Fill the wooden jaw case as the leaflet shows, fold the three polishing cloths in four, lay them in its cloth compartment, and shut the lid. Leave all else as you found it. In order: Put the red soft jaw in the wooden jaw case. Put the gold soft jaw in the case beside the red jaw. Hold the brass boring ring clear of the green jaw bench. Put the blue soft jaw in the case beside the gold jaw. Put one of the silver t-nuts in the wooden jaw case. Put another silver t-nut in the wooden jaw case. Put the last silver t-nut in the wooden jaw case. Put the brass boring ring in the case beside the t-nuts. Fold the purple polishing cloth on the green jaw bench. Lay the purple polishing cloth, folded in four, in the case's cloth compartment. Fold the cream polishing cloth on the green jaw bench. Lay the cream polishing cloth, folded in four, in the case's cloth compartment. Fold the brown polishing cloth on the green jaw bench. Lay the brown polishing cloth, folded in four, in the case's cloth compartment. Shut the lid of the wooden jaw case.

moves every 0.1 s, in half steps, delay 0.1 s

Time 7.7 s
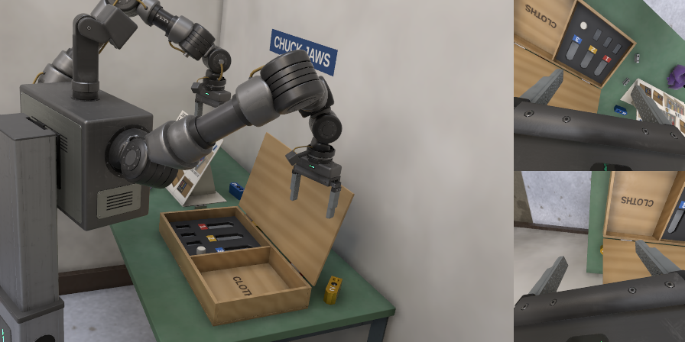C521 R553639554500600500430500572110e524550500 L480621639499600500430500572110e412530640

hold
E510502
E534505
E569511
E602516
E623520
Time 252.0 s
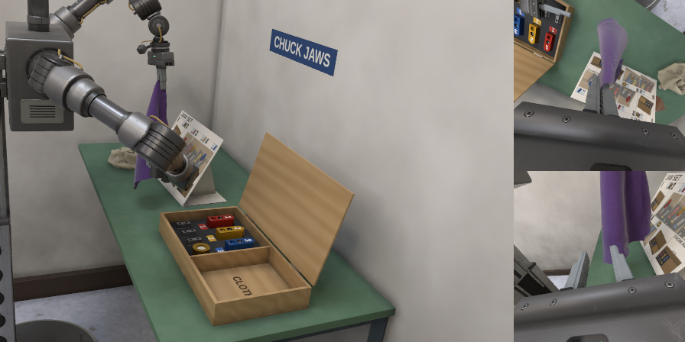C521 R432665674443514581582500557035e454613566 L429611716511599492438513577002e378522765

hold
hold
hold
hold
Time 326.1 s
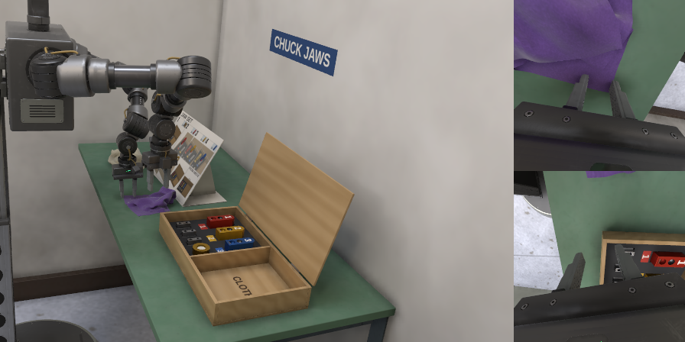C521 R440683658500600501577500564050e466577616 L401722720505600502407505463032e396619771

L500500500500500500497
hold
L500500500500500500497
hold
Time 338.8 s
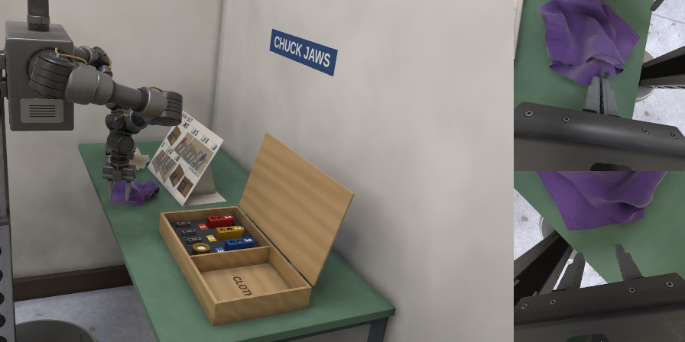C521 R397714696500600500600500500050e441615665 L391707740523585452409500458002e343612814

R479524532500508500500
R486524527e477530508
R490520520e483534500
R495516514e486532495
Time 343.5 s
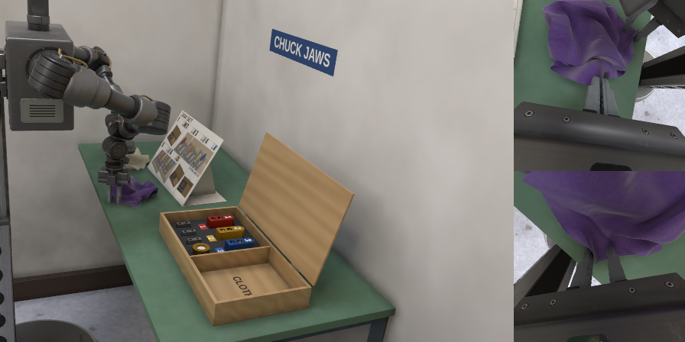C521 R392722705501600500600499498023e432625669 L390707740523585452409500458002e343612814

hold
hold
R498504499500500500497
hold
hold
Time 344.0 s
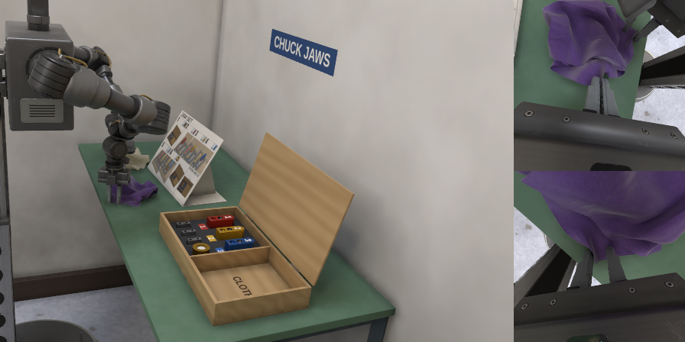C521 R392722705501600500600499498022e431625669 L390707740523585452409500458002e343612814

R500504500500500503497
hold
R500504500500500503497
R498504499500500500500
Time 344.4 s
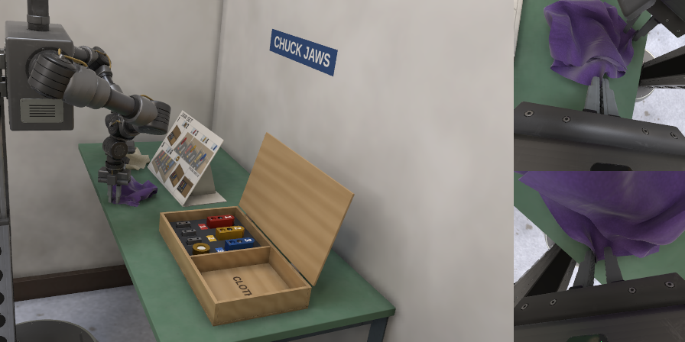C521 R392722705500600500600500498014e432625669 L390707740523585452409500458002e343612814

R498504499500500500497
hold
R500504500499500502497
hold
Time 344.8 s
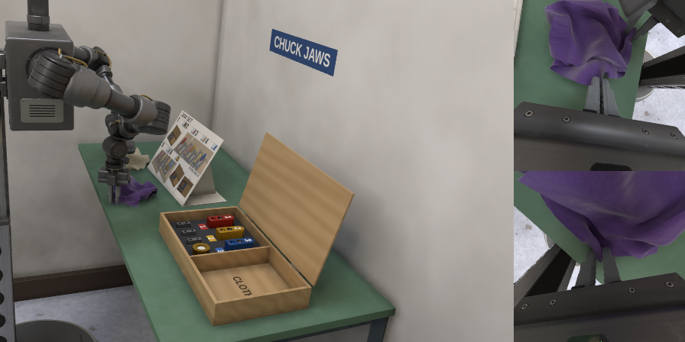C521 R392722705501600500600499498011e432625669 L390707740523585452409500458002e343612814

hold
hold
hold
R500504500500500500495
R500504500500500500495
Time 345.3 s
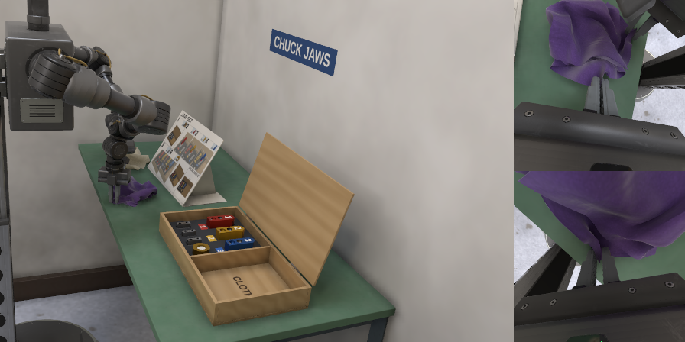C521 R391722705500600500600500498004e431625669 L390707740523585452409500458002e343612814

R501504498
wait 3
R504498495 L503494500
R507490493503498500500 L503486500502500501500
R510484490503498500495 L504480501
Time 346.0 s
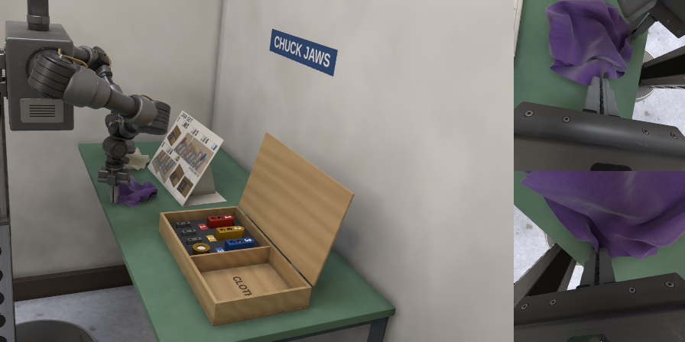C521 R391722705500600500600500498002e432625669 L390707740522585452409500458002e343612814

R511478488504496501500 L503478500503500502500
R512476487502496501500 L504476498
R512472487502494501500 L506472499504500501500
R512470487502494501500 L506470499
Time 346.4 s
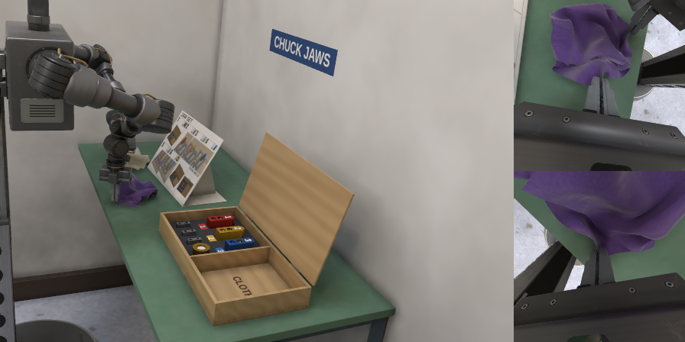C521 R394719703500600502600500500002e436622667 L391703740522586453409500458002e344609814

R515468483504494501500 L504468501503500502500
R517464483504494501500 L507466500503500502500
R518462481504494501500 L507464500505500504500
R520460480504492501500 L507462500e516468502
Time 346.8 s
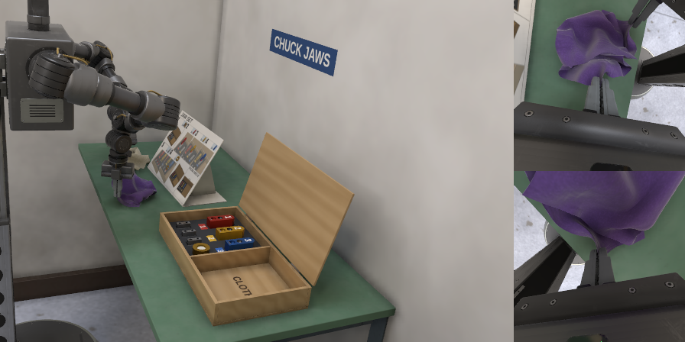C521 R396712700499600504600501504002e440618664 L392698740521587455409500458002e345606815

R520460480504492501500 L506460499504502501500
R520456480504492501500 L506460499506502502500
R520454480503492502500 L506458499
R521452478503492502500 L506458499505500504500
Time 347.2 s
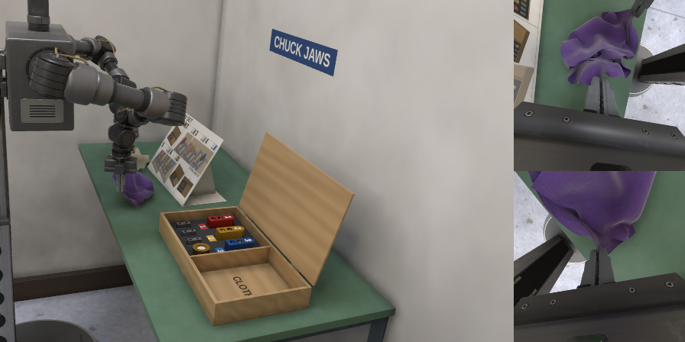C521 R400704696499600507600501510002e448611658 L394689741520589458409500458002e348598815

R524452478504490501500 L506456499505500504500
R525450476504490501500 L507456497505500504500
R525448476504490501500 L507456497506500502500
R525448476506492502500 L506456499506500502500
